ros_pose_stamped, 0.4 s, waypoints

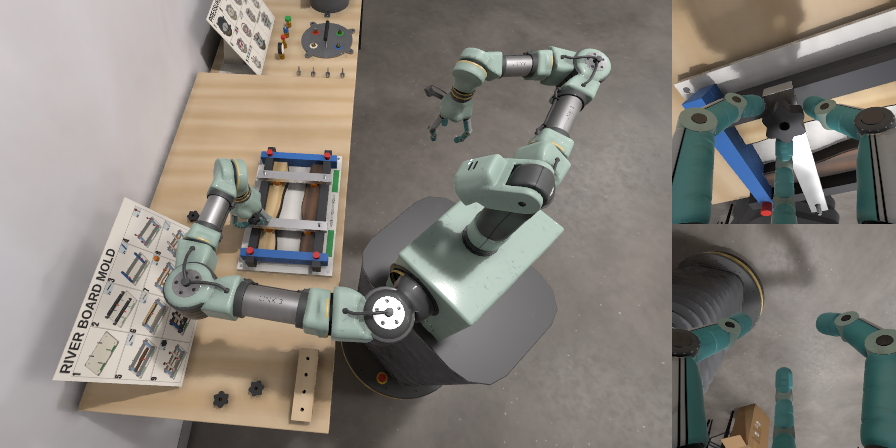R 334 -355 170, 0 1 -100, -29 -96 -1, 64, tips 0 -40 147, 35 20 147, -35 20 146. L 517 258 100, 2 -2 -100, 85 -53 3, 40, tips 0 28 147, 24 -14 147, -24 -14 147. Base. Camera 6 358 1002, 34 -27 -90, -65 -76 -1
right_pose: {position: {x: 0.3341, y: -0.3545, z: 0.1699}, orientation: {x: -0.989, y: 0.145, z: 0.000, w: 0.003}}
right_gripper: {position: 0.0640}
right_thumb: {thumb_x: 0.0000, thumb_y: -0.0400, thumb_z: 0.1469}
right_index: {index_x: 0.0347, index_y: 0.0200, index_z: 0.1468}
right_middle: {middle_x: -0.0347, middle_y: 0.0200, middle_z: 0.1465}
left_pose: {position: {x: 0.5168, y: 0.2580, z: 0.1000}, orientation: {x: 0.875, y: 0.484, z: 0.006, w: 0.015}}
left_gripper: {position: 0.0400}
left_thumb: {thumb_x: 0.0000, thumb_y: 0.0278, thumb_z: 0.1465}
left_index: {index_x: 0.0244, index_y: -0.0141, index_z: 0.1468}
left_middle: {middle_x: -0.0244, middle_y: -0.0138, middle_z: 0.1468}
base: {forward: 0.0000, left: 0.0000, turn_left: 0.000}

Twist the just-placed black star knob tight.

right_pose: {position: {x: 0.3342, y: -0.3546, z: 0.1698}, orientation: {x: -0.989, y: 0.145, z: 0.000, w: 0.002}}
right_gripper: {position: 0.0639}
right_thumb: {thumb_x: 0.0000, thumb_y: -0.0408, thumb_z: 0.1464}
right_index: {index_x: 0.0351, index_y: 0.0202, index_z: 0.1465}
right_middle: {middle_x: -0.0352, middle_y: 0.0204, middle_z: 0.1465}
left_pose: {position: {x: 0.5172, y: 0.2576, z: 0.0997}, orientation: {x: 0.694, y: 0.720, z: 0.003, w: 0.012}}
left_gripper: {position: 0.0396}
left_index: {index_x: 0.0240, index_y: -0.0140, index_z: 0.1467}
left_middle: {middle_x: -0.0241, middle_y: -0.0138, middle_z: 0.1467}
base: {forward: 0.0000, left: 0.0001, turn_left: 0.000}
